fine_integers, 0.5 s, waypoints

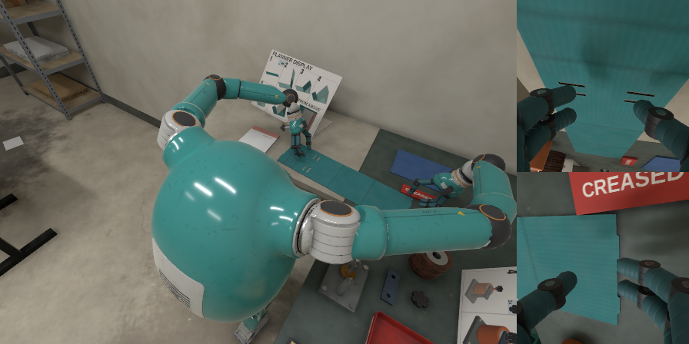R 540 -403 927, -1 36 -93, 2 -93 -36, 36, tips 0 -33 146, 12 21 147, -12 21 147. L 501 58 912, -7 -53 -85, 99 3 -10, 52, tips 0 37 145, 12 -32 146, -12 -32 146. Base. Camera -276 -271 1633, 55 41 -73, 63 -78 4
54028,-40309,92690,-27743,-267,119,3611,0,-3262,14566,1152,2059,14668,-1152,2059,14668,50086,5830,91216,18836,19909,-6451,5180,0,3685,14496,1151,-3205,14575,-1152,-3205,14575,0,0,0

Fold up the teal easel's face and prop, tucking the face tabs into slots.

54031,-40308,92701,-27742,-267,118,0,0,-651,13967,1152,304,14168,-1152,304,14168,50092,5828,91224,18835,19908,-6450,6004,0,3885,14596,1151,-3805,14675,-1151,-3805,14675,-15,10,-1
